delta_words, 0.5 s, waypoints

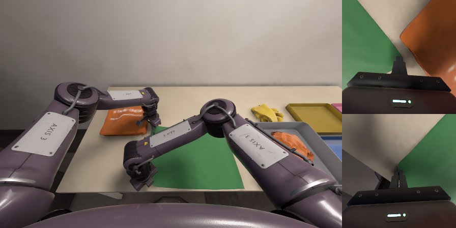R -116 671 131, -2 100 -1, 69 2 72, 2. L -114 670 443, -1 100 2, -72 -2 69, 0. Base. Head 0 50. Camera 684, 0 77 64, 100 0 0

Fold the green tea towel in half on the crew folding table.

R right 2 down 5 away 1 tipaway 0 close 2 L left 3 up 18 away 2 tipaway 0 open 34 B500500500
